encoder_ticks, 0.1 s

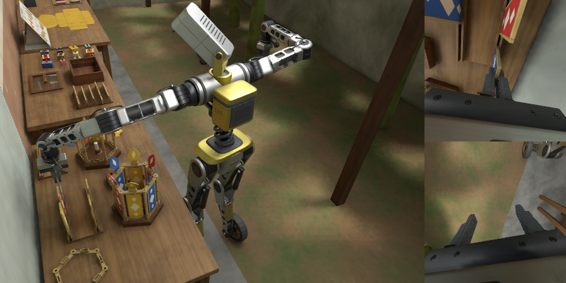R joints 50 109 -46 101 103 -93 -16, 283 -542 363, 0 0 -100, -24 97 0, 77. L joints 47 92 -82 52 114 -62 -58, 228 728 157, 1 3 -100, 22 97 3, 5. Torso joints 474. Base. Camera -952 873 1233, 59 -51 -63, -62 -78 5
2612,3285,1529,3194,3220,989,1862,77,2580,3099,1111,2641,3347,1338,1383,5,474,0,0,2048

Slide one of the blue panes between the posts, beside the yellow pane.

2612,3285,1529,3194,3220,989,1861,77,2587,3110,1122,2650,3335,1323,1388,0,474,0,0,2048
